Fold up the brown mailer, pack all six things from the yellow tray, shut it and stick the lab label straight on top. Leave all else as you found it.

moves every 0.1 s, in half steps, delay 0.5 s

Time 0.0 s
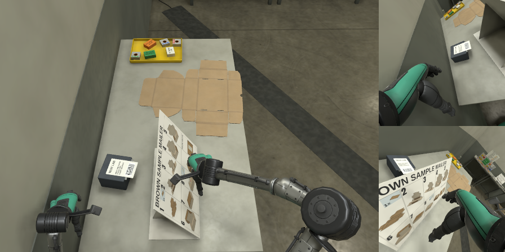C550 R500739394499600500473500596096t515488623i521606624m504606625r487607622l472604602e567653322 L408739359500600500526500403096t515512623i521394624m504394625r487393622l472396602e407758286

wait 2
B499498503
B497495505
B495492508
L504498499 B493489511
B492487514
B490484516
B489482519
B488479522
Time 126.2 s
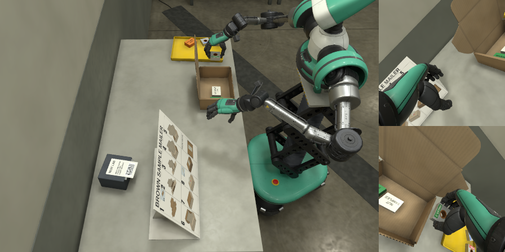C550 R528766582500600499400500502043t516517624i521576625m504576625r487575622l472585610e601752644 L529756477482598507592519466069t514495624i521411625m504411625r488410622l472409608e628724417

R503584503
R500552503
R500522503
hold
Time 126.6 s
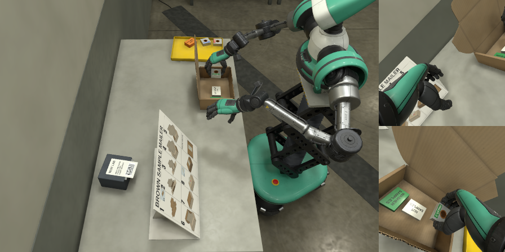C550 R529783568500600500400500501043t516517624i521576625m504576625r487576622l472585610e600759636 L529756477482598507592519466069t514495624i521411625m504411625r488410622l472409608e628724417

hold
R500498500
hold
Rt500524495i500487498m500493499r500496499
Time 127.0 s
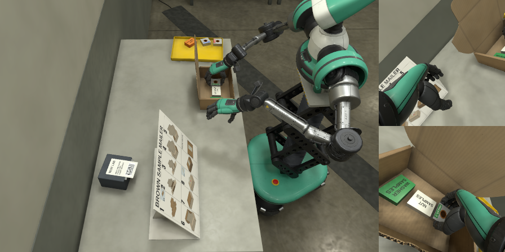C550 R529795569500600499400500501043t516517624i521576625m504576625r488575622l472584610e604761637 L529756477482598507592519466069t514495624i521411625m504411625r488410622l472409608e628724417

R500496500t499500500i500499500m500499500r500499500
R501494501t500499500i500501500m500501500r500501500l500501500
Rt500499500i500502500m500502500r500502500l500502500
Rt500500499i500502500m500502500r500503500l501500500
Rt500499500i500503500m500503500r500503500l501501500
R500484500t500492500i500508500m500508500r500508500l500508498
R500456500t500492500i500508500m500508500r500508500l499510497
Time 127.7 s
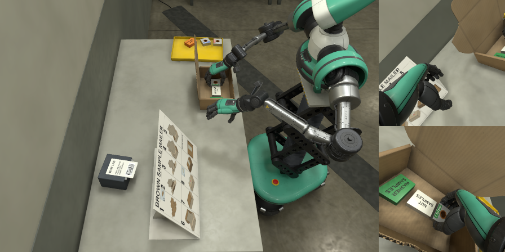C550 R529795569500600499400500501047t516514625i521577625m504577626r487576622l472584610e604761637 L529756477482598507592519466069t514495624i521411625m504411625r488410622l472409608e628724417

R499422501t500495500i500504500m500504500l500506498
R500394503500498500500t499499500r500502500l500501500
R503386525500488500500t499501500l500498501
R507400561500472500500l500497501
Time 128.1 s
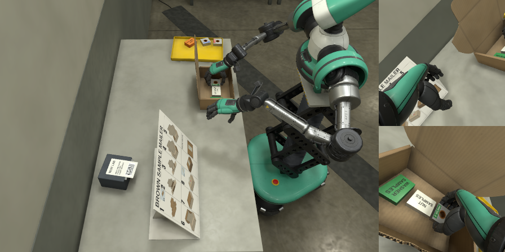C550 R529794569500600499400500501055t516512624i521582626m504581626r487581622l473588609e604761637 L529756477482598507592519466069t514495624i521411625m504411625r488410622l472409608e628724417

R510434600500458497500t500499500i500502500m500502500r500502500
R512474624500448497500l500499500e581438609
R513500637499442499500l500499501
R513508643500440500500
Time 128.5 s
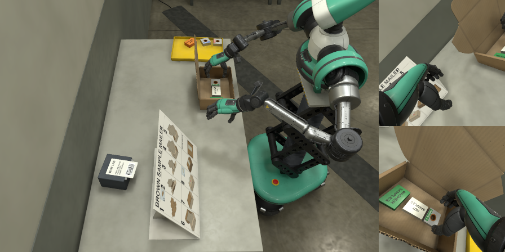C550 R529775570499600499400499498064t515507624i521586626m504586626r487586622l472593608e600757638 L529756477482598507592519466069t514495624i521411625m504411625r488410622l472409608e628724417

R515506641500442500500
R515508641500442500500
R516508640499442499500
R516510640499442499500
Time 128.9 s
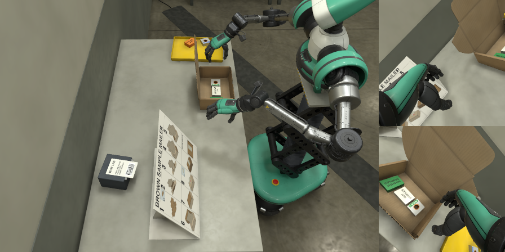C550 R531767593501600499406500465066t515506624i521588626m504587626r487588622l472591608e613745657 L529756477482598507592519466069t514495624i521411625m504411625r488410622l472409608e628724417

R516510637500442500500
R515512639500442500500
R515522630501440499500
R515544616500436497500
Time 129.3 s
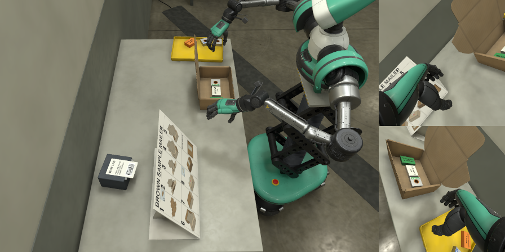C550 R535768620501600500428500431066t515506624i521588626m504587626r487588622l472590609e628730668 L529756477482598507592519466069t514495624i521411625m504411625r488410622l472409608e628724417

R512560585500440497500
R507566547501452499500
R504554516503470497500
hold
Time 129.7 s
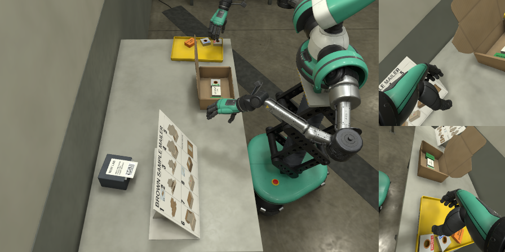C550 R538770647499600499460499408066t515506624i521588626m504587626r487588622l472590609e627731667 L529756477482598507592519466069t514495624i521411625m504411625r488410622l472409608e628724417

R501508499503496497500
hold
hold
hold
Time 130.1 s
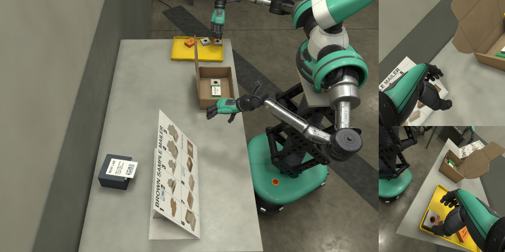C550 R540782659500600499493499400066t515506624i521588626m504587626r487588622l472590609e617737662 L529756477482598507592519466069t514495624i521411625m504411625r488410622l472409608e628724417

hold
R499516507t500506500i500495500m500494500r500495500l500494500
R496534513500502500500t500511500i500490500m500489500r500489500l500488500
R497542511t500512500i500489500m500488500r500488500l500488500
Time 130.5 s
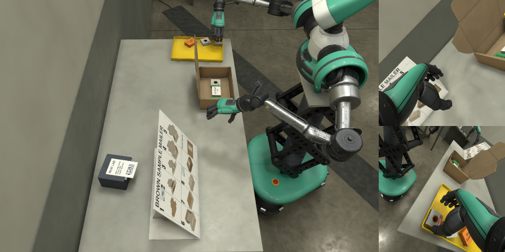C550 R540783659501600500495500400066t515506624i521588626m504587626r487588622l472590609e616738661 L529756477482598507592519466069t514495624i521411625m504411625r488410622l472409608e628724417

R497536506t500511500i500488500m500488500r500488500l500489500
R500522503t500509500i500494500m500494500r500494500l500495500
R501508499t500502500i500494500m500496500r500495500l500496500
R501504490t500503500m500498500
R500506483t501506498i500495499m500497499l500499500
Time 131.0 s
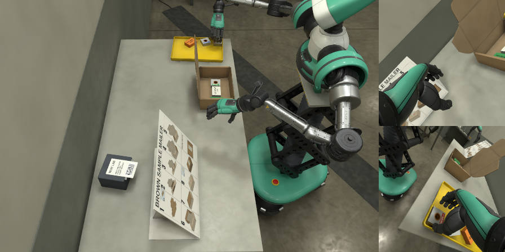C550 R539788661501600499494500400047t515516624i521579626m504577626r487578622l472579609e614739660 L529756477482598507592519466069t514495624i521411625m504411625r488410622l472409608e628724417

R498504479t501517496i499491498m500496499r500494500l500494500
R498504476t500503500i500501500m500501501r500500499l501500500
R497502475t501505500i500498500r500497500l500497500
R497500477500500500500t502507499i500496500m500502501r500497500l500498500
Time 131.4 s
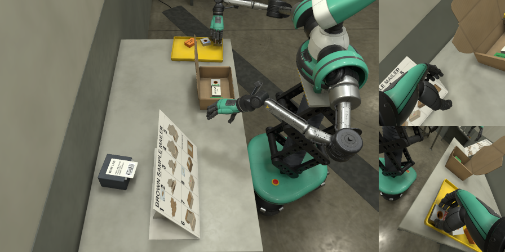C550 R539791660501600500494500400032t515522625i521570626m504569625r487570622l472572609e614740660 L529756477482598507592519466069t514495624i521411625m504411625r488410622l472409608e628724417

R499488487t501501499i500501500m500506501r500502501l499502501
R500474497t501491500i500511500m500513501r500513501l500511501
R501460501t500482500i500518499m500518500r500516500l499520500
R501458499t500484501i500515500r500513500l501515499
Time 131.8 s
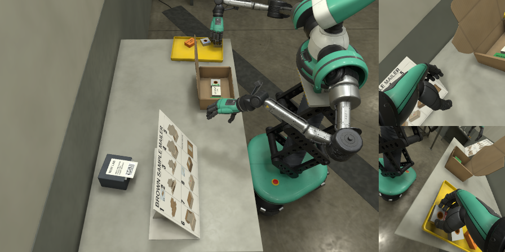C550 R539791656501600500494500400030t514523625i521569625m504567624r487568622l473570609e615741660 L529756477482598507592519466069t514495624i521411625m504411625r488410622l472409608e628724417

R501472499t500491500r500510499
Rl501503499
Rr500504499
hold
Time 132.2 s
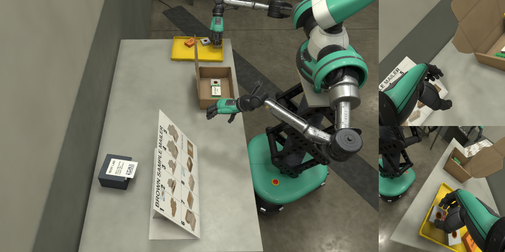C550 R538787655501600500494500400050t515515624i521580626m504580626r487578623l472581611e616740661 L529756477482598507592519466069t514495624i521411625m504411625r488410622l472409608e628724417

hold
R500526500500496500500
R499552499500490500500t500503500i500499500m500497500r500497500l500497500
R497564497500488500500t500505500i500497500m500495500r500495500l500495500
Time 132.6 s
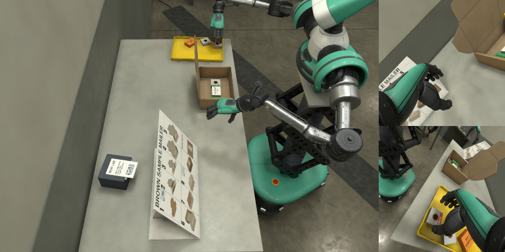C550 R539783654501600500494500400066t515507625i521587626m504587625r487588622l473589609e616739661 L529756477482598507592519466069t514495624i521411625m504411625r488410622l472409608e628724417

R494552500500490500500i500497500m500495500r500495500l500495500
R497532500t500504500i500496500m500495500r500495500l500495500
Rt500504500i500496500m500495500r500495500l500495500
R500500500501500501500t500504500i500496500m500495500r500495500l500495500
R500498500t500504500i500496500m500495500r500495500l500495500
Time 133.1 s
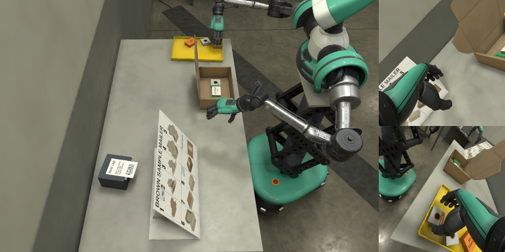C550 R538790654501600500498500400063t515508624i521587626m504586625r487586621l473587609e614742659 L529756477482598507592519466069t514495624i521411625m504411625r488410622l472409608e628724417

Rt500499500i500495500m500495500r500495500l500495500
Ri500495500m500501500r500495500l500495500
Ri500494500m500501500r500495500l500495500
Ri500494500r501500500l500495500
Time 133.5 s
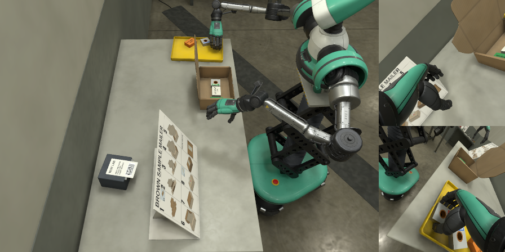C550 R538795654501600500501500400052t515513625i521582626m504579625r487580621l473580609e612743658 L529756477482598507592519466069t514495624i521411625m504411625r488410622l472409608e628724417

Rt500501500i500498500r501500500l500499500
Rt501519497i499492498m500495499r500498500
Rt503536492i499483496m500491498r500496499
R500496500t504546485i499476493m500488497r500494499
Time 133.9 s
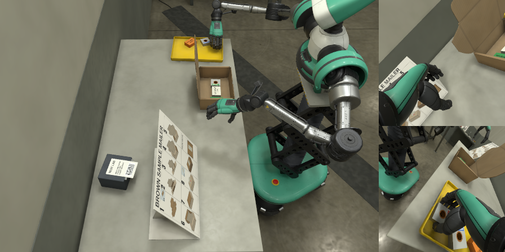C550 R538795654501600500501500400049t515512625i521576626m504577625r487574622l473574609e612743658 L529756477482598507592519466069t514495624i521411625m504411625r488410622l472409608e628724417

R501484499i499475492r500493498
R501466499t503545483i499472491m501487496l500497500
R501446499t503545484i500471491
R501438499
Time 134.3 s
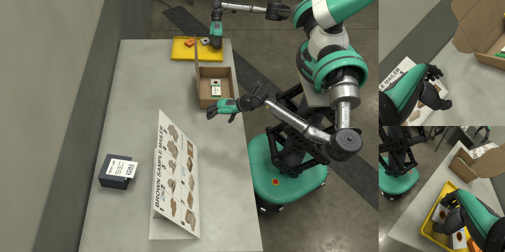C550 R538795654501600500501500400045t515514624i521574626m504575625r488574622l473572609e612743658 L529756477482598507592519466069t514495624i521411625m504411625r488410622l472409608e628724417

R500454500r501494499
hold
hold
hold
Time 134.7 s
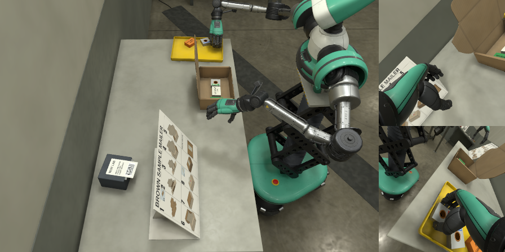C550 R538791654501600500501500400043t516516624i520575626m504574625r487573621l472570609e613741659 L529756477482598507592519466069t514495624i521411625m504411625r488410622l472409608e628724417

hold
R501464493500512500500e517484514
R501430482500528500500
R500414449500544500500
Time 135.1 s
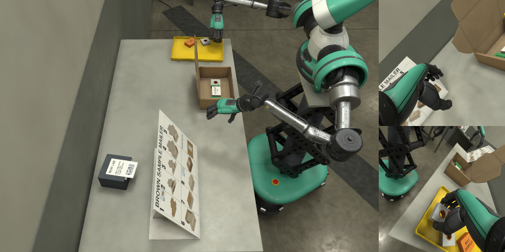C550 R538784654501600500501500400043t516516625i521574626m504574625r488573621l472569609e613740659 L529756477482598507592519466069t514495624i521411625m504411625r488410622l472409608e628724417

R497426412500552500500t502545483i499472491
R494452384500554500500
R492478371499552501500
R494496364497548500500
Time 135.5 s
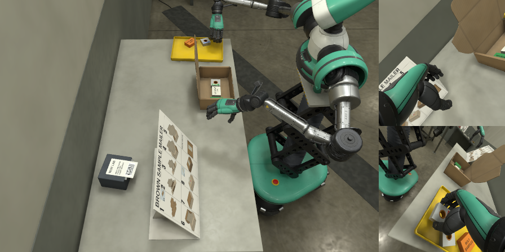C550 R538780653501600500496500400043t516516625i521574626m504574625r488573621l472569609e616737662 L529756477483598507592519466069t514495624i521411625m504411625r488410622l472409608e628724417

R492500363499546501500
R491500361499546501500
R492498360499548501500
R491494359499548501500
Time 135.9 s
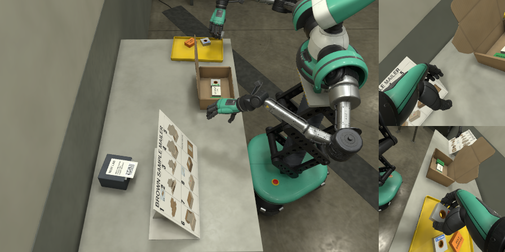C550 R537768636501600501462501407043t516516624i521574626m504574625r488573621l472569609e624734666 L529756477482598507592519466069t514495624i521411625m504411625r488410622l472409608e628724417

R489492357499548501500t501545483
R488492359500546503500
R487492360500546503500
R490490363500546503500
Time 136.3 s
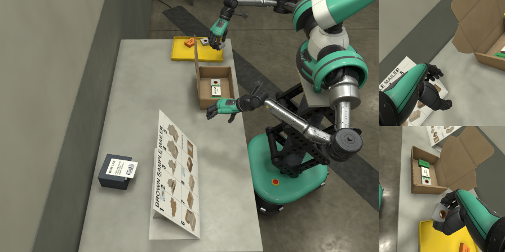C550 R535768609501600500435501424043t516516624i521574626m504574625r488573621l472569609e621738663 L529756477482598507592519466069t514495624i521411625m504411625r488410622l472409608e628724417

R494492364499548501500
R494494364500548500500
R490500366500546500500
R490524380501542501500
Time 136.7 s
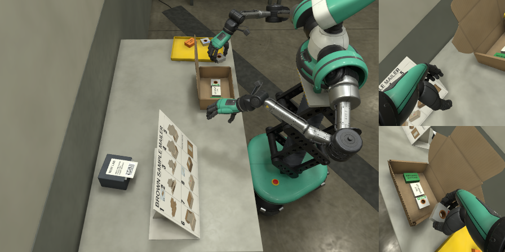C550 R533767581501600500414501449043t515516624i521574626m504574625r488573622l472569609e605749650 L529756477482598507592519466069t514495624i521411625m504411625r488410622l472409608e628724417

R494556401501536501500
R498586439501522501500
R500602475
R500592497500502500500e524524510
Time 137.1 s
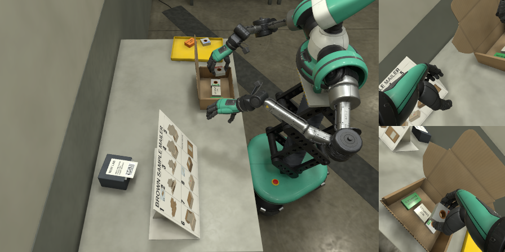C550 R530766550501600499401501484043t515516624i521574626m504574625r488573622l472569609e588754625 L529756477482598507592519466069t514495624i521411625m504411625r488410622l472409608e628724417

R500568503
R499536501
hold
hold
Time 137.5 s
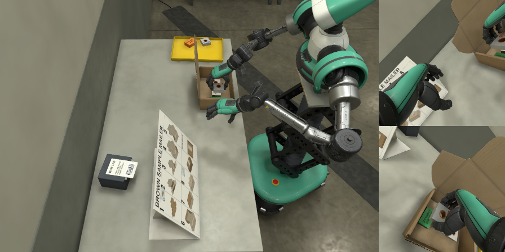C550 R529778536500600500400500501043t515516624i521574626m504574625r488573622l472569609e587759611 L529756477482598507592519466069t514495624i521411625m504411625r488410622l472409608e628724417

R501498501
hold
Rt500524495i500485497m500493499r500496499
R500496500t501500500i500499500m500499500r500499500
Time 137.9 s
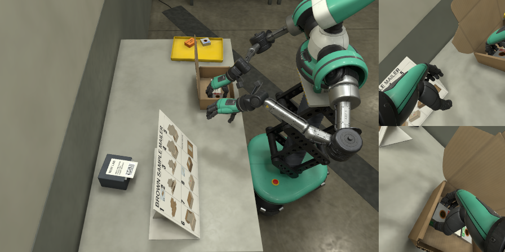C550 R529790536500600499400500501043t515516624i521574626m504574625r488573622l472569609e590761612 L529756477482598507592519466069t514495624i521411625m504411625r488410622l472409608e628724417

Rt500499500i500501500m500501500r500501500l500501500
Rt500499500i500502500m500502500r500502500l500502500
R500496500i500502500m500503500r500503500l500503500
Rt500499500i500503500m500503500r500503500l500504500
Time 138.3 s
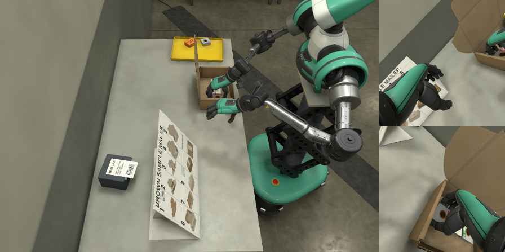C550 R529790536500600499400500501043t515516624i521574626m504574625r488573622l472569609e590761612 L529756477482598507592519466069t514495624i521411625m504411625r488410622l472409608e628724417

R500482500t500494500i500507500m500508500r500508500l500513500
R500454500t499492500i500509500m500510500r500510500l500516500
R500418506t499496500i500506500m500506500r500507500
R500392517500502500500t500500499
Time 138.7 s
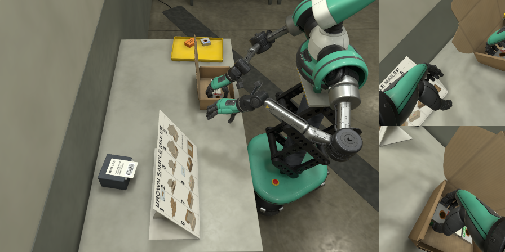C550 R529790536500600499400500501049t516512625i521576626m504576625r488575622l472570609e590761612 L529756477482598507592519466069t514495624i521411625m504411625r488410622l472409608e628724417

R497398551500508500500t500502500
R495430593500516500500e497478554
R496468629501520499500t500502500i500499499m500499500l500499500e520490585
R498490644501522499500e537496596
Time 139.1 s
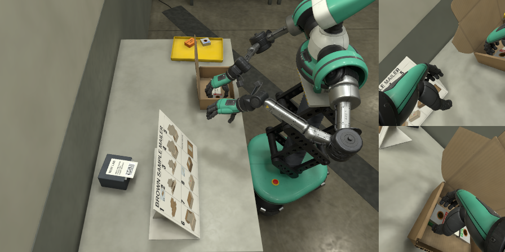C550 R529784536500600499400500501064t515506625i521585626m504585625r488584622l472586609e587759612 L529756477482598507592519466069t514495624i521411625m504411625r488410622l472409608e628724417

R498500647500524500500e550498595
R495502641500524500500e553494589
R495500639501522499500e554486582
R492498639501522499500e555480578
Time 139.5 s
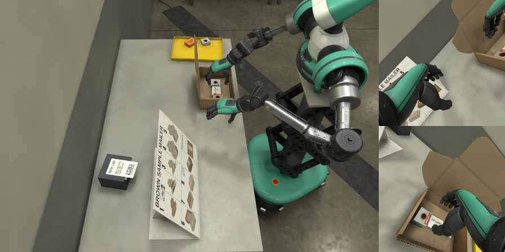C550 R528766553499600499400499510063t515508624i521585626m504586625r488586622l472588609e587755620 L529756477482598507592519466069t514495624i521411625m504411625r488410622l472409608e628724417

R491498640501524499500
R485502640500524500500
R474506637500524500500
R457508635500524500500
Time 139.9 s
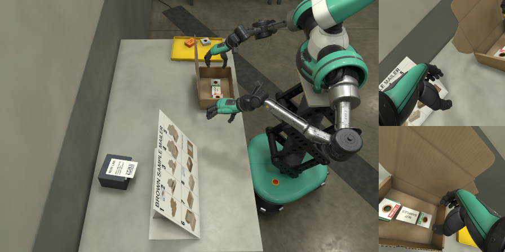C550 R528766578499600499403499524061t515509624i521584625m504585625r488586622l472587609e597754639 L529756477482598507592519466069t514495624i521411625m504411625r488410622l472409608e628724417

R441510630501524499500
R428512626503522500500
R421512622501522501500
R417514618501522501500e465484487
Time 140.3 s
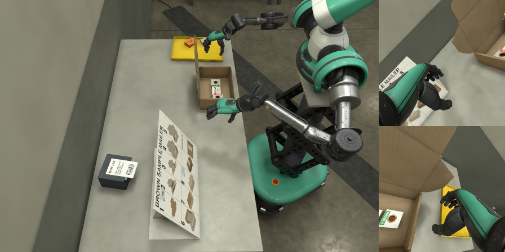C550 R525766606499600499408500539061t515509624i521584625m504585625r488586622l472587609e608749652 L529756477482598507592519466069t514495624i521411625m504411625r488410622l472409608e628724417

R421524611501524501500
R431540598501524501500
R451558572501522501500
R470566541503518503500
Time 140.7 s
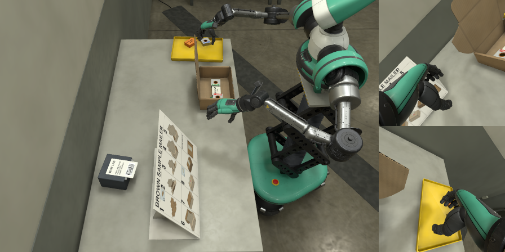C550 R511769635500600499416501554061t515509624i521584625m504585625r488586622l472587609e608746653 L529756477482598507592519466069t514495624i521411625m504411625r488410622l472409608e628724417

R487554516503512503500
R496528501
R500508497501502501500
hold
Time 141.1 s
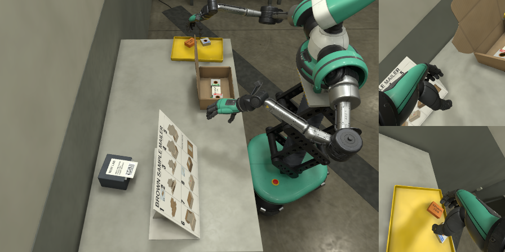C550 R499774653500600498425502566061t515509624i521584625m504585625r488586622l472587609e600744649 L529756477482598507592519466069t514495624i521411625m504411625r488410622l472409608e628724417

hold
R496524501t500503500i500497500m500497500r500497500l500497500
R493546501t500505500m500499500r500496500
R494546500t501516499i500491500m500496499
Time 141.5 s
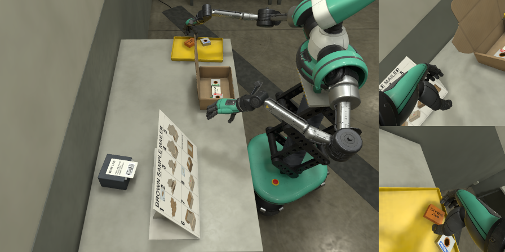C550 R496783657499600499430500571061t515509624i521584625m504585625r488586622l472587609e599746647 L529756477482598507592519466069t514495624i521411625m504411625r488410622l472409608e628724417

R497528500t500504500i500498500m500499500
R500516500t499496500i500501500m500499500
R503518500t499499500i500498500m500498500r500497500l500497500
R501520499t500503500i500500501m500495500r500495500l500495500
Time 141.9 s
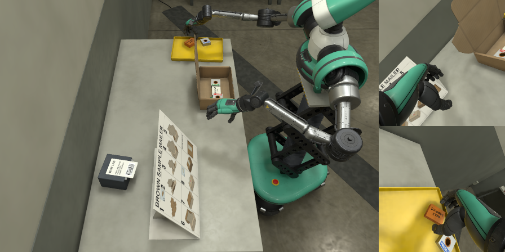C550 R496786657500600499430500571058t515510624i521583625m504584625r488584622l472585609e599747646 L529756477482598507592519466069t514495624i521411625m504411625r488410622l472409608e628724417

R500518500r500495500l500495500
R500510500t500503500i500502500m500495500r500499500l500495500
Rt500498500m500495500r500501500l500495500
Rt500505500i500496500m500499500r500499500l500497500
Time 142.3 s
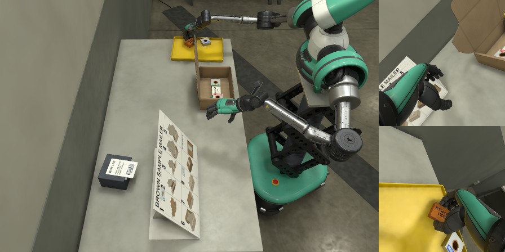C550 R495792657499600500430500571051t515515624i521581625m504582625r488582622l472584609e599749645 L529756477482598507592519466069t514495624i521411625m504411625r488410622l472409608e628724417

Rt502523495i499486499m500495499r500497499
Rt504539487i499479496m500491498r500495499
Rt504541483i499478494m500488496r500494499
Rt503542483i500475494m500484496l500499500
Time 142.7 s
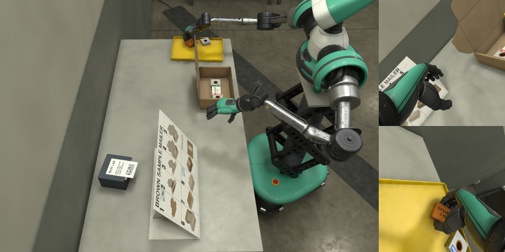C550 R495795657499600499430500571045t515519624i521580625m504577625r488578622l472577609e599749644 L529756477482598507592519466069t514495624i521411625m504411625r488410622l472409608e628724417

Rt503541483i500475493r501494499l500496500
hold
Rt502541482l501497500
hold
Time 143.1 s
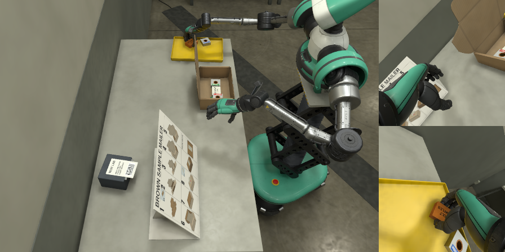C550 R495795657499600499430500571039t516523624i520576626m504577625r487577621l472575609e599749644 L529756477482598507592519466069t514495624i521411625m504411625r488410622l472409608e628724417

hold
hold
R500498500
R500486500
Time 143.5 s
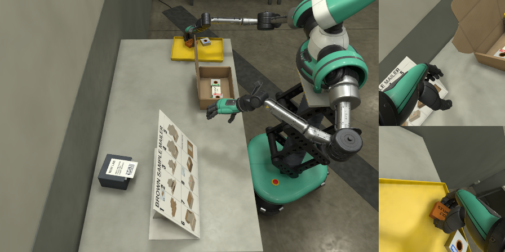C550 R495795657499600500430500571038t517522624i521576625m503576625r488576621l472573609e599749644 L529756477482598507592519466069t514495624i521411625m504411625r488410622l472409608e628724417

R500468500
R500446500t500541482m501485495r500494499l500498500
R501436501
R500454500
R500480500
R501498499
hold
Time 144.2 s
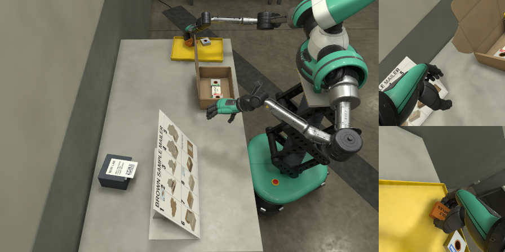C550 R495791657499600500430500571038t517523624i521576625m503576625r488576621l473572609e599748645 L529756477482598507592519466069t514495624i521411625m504411625r488410622l472409608e628724417

hold
R501464499500494500500
R506430494500486500500e501474518
R517400474500478500500t499542482e510470527
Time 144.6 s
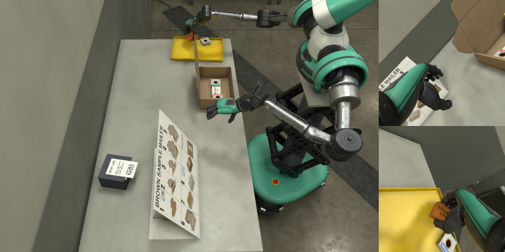C550 R495784657499600499430500571038t517522624i521576625m504576625r487576621l472572609e598747646 L529756477482598507592519466069t514495624i521411625m504411625r488410622l472409608e628724417

R532402448500474500500e517478528
R548430418500474500500
R559464395500474500500
R562492381499474499500
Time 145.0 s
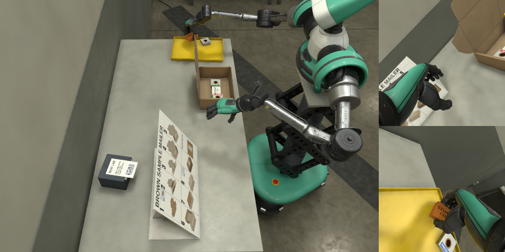C550 R496778657499600499427500568038t517522624i521576625m504576625r487576621l472572609e599745647 L529756477482598507592519466069t514495624i521411625m504411625r488410622l472409608e628724417

R562500378499476499500
R562502378499476499500
R562500378499476499500
R556500375497476497500e491516483
